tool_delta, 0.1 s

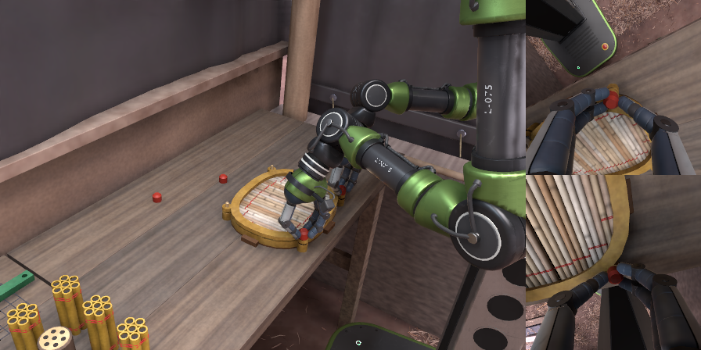R 228 624 964, 4 100 7, 64 -8 76, 11, tips 0 -14 144, 12 13 145, -12 13 145. L 119 621 784, 5 100 2, -91 6 -42, 12, tips 0 14 145, 12 -14 146, -12 -15 146. Base. Camera 675, 3 53 85, 100 -5 0

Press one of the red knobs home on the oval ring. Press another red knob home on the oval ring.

R499501507500500500489t500512495i500489496m500488495 L500500506500500500488t500490496i500508497m500510496 B500500500
